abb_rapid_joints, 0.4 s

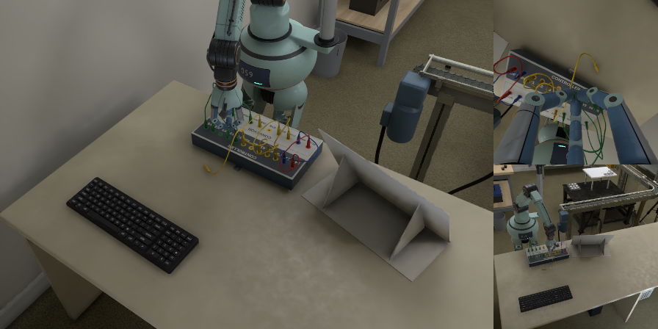R joints -19 32 100 -2 44 111, 475 165 222, -1 0 -100, -1 -100 0, 7, tips 0 -13 144, 9 5 143, -9 5 144. Torso joints 313. Base. Camera 1334 813 1147, -58 -39 -71, -56 83 0
MoveAbsJ [-18.9,31.8,100.3,-2.3,44.1,111.3], vmax, fine, tool0;
g_MoveTo 6.7;
Set_thumb [0.0,-12.8,144.4];
Set_index [9.1,5.5,143.5];
Set_middle [-9.1,5.4,143.5];
Set_torso [312.5];
Set_base [0.0,0.0,0.0];

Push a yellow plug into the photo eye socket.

MoveAbsJ [-15.0,34.9,98.9,6.2,42.8,78.0], vmax, fine, tool0;
g_MoveTo 16.6;
Set_thumb [0.0,-16.8,146.2];
Set_index [14.3,8.4,146.1];
Set_middle [-14.2,8.4,146.2];
Set_base [0.0,-0.1,0.0];
